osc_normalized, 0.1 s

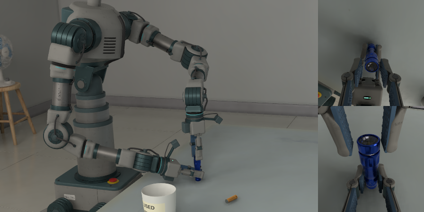R 478 -85 29, 78 53 -33, 56 -83 0, 20. L 475 -86 101, 1 0 -100, 62 -79 0, 34. Camera 1057 -1819 725, -37 90 -23, 93 37 -6

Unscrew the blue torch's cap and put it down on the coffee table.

[0.000, 0.000, 0.000, 0.000, 0.000, 0.000, 0.99, 0.003, 0.001, 0.003, 0.002, 0.001, -0.330, 0.30]
